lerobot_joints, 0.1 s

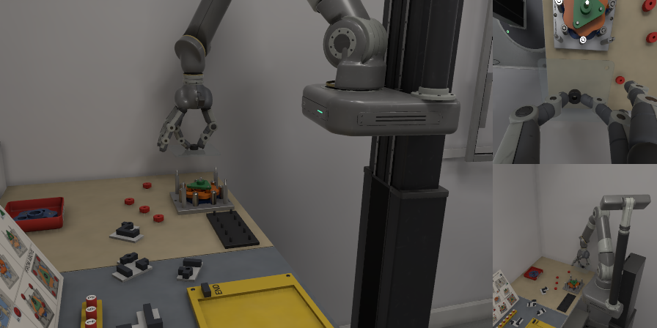R joints 50 35 11 116 -21 34 -46, 424 -313 135, 1 0 -100, 99 13 1, 20, tips 0 -23 175, 30 97 176, 0 20 178, -30 96 176. Torso joints 872. Base. Camera 500 1081 467, -16 -95 -28, -99 16 2
{"j1.pos": 50.1, "j2.pos": 34.9, "j3.pos": 10.9, "j4.pos": 116.2, "j5.pos": -21.3, "j6.pos": 34.3, "j7.pos": -46.4, "grip.pos": 13, "thumb_x.pos": 0.0, "thumb_y.pos": -23.1, "thumb_z.pos": 175.5, "index_x.pos": 30.3, "index_y.pos": 96.5, "index_z.pos": 175.8, "middle_x.pos": 0.0, "middle_y.pos": 20.0, "middle_z.pos": 177.7, "ring_x.pos": -30.3, "ring_y.pos": 96.0, "ring_z.pos": 175.7, "t1.pos": 872.4, "forward.pos": 0.0, "left.pos": 0.0, "turn_left.pos": 0.0}

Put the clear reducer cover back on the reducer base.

{"j1.pos": 46.7, "j2.pos": 30.7, "j3.pos": 11.4, "j4.pos": 121.1, "j5.pos": -20.3, "j6.pos": 33.9, "j7.pos": -42.7, "grip.pos": 3, "thumb_x.pos": 0.0, "thumb_y.pos": -5.1, "thumb_z.pos": 168.5, "index_x.pos": 30.3, "index_y.pos": 94.5, "index_z.pos": 175.8, "middle_x.pos": 0.0, "middle_y.pos": -7.0, "middle_z.pos": 165.7, "ring_x.pos": -30.3, "ring_y.pos": 94.2, "ring_z.pos": 176.3, "t1.pos": 872.5, "forward.pos": 0.2, "left.pos": -0.1, "turn_left.pos": 0.0}
